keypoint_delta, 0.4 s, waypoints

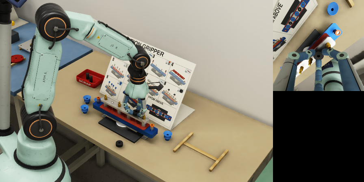R 19 999 1271, -1 100 0, -42 -1 -91, 22, tips 0 -18 146, 17 9 146, -17 10 146. Base. Camera 1966, 1 58 82, 100 -2 0

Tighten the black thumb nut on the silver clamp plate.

R500500500504499479497500522t500524485i469485477m529481478 B500500500
